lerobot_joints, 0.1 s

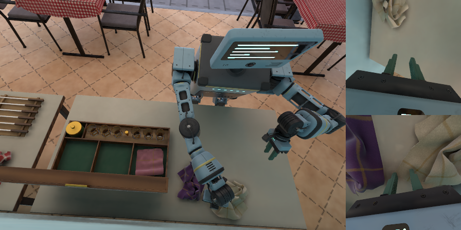R joints 109 -5 -77 28 71 -86 -135, 676 -54 18, 3 -1 -100, 21 98 0, 32. L joints 115 48 -67 126 79 -103 -11, 469 199 198, 34 0 -94, -93 -9 -34, 34. Torso joints 370. Base. Camera 772 -302 1022, -50 3 -86, -6 100 6
{"right_j1.pos": 109.3, "right_j2.pos": -5.1, "right_j3.pos": -76.8, "right_j4.pos": 28.3, "right_j5.pos": 71.2, "right_j6.pos": -86.2, "right_j7.pos": -135.3, "right_grip.pos": 29, "left_j1.pos": 115.5, "left_j2.pos": 47.7, "left_j3.pos": -66.7, "left_j4.pos": 126.3, "left_j5.pos": 79.4, "left_j6.pos": -103.4, "left_j7.pos": -10.6, "left_grip.pos": 31, "t1.pos": 370.1, "forward.pos": 0.0, "left.pos": 0.0, "turn_left.pos": 0.0}

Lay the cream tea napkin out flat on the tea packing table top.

{"right_j1.pos": 109.1, "right_j2.pos": -5.0, "right_j3.pos": -76.8, "right_j4.pos": 28.4, "right_j5.pos": 71.1, "right_j6.pos": -86.0, "right_j7.pos": -135.3, "right_grip.pos": 38, "left_j1.pos": 115.5, "left_j2.pos": 47.7, "left_j3.pos": -66.7, "left_j4.pos": 126.3, "left_j5.pos": 79.4, "left_j6.pos": -103.4, "left_j7.pos": -10.6, "left_grip.pos": 31, "t1.pos": 370.1, "forward.pos": -0.1, "left.pos": 0.1, "turn_left.pos": 0.0}
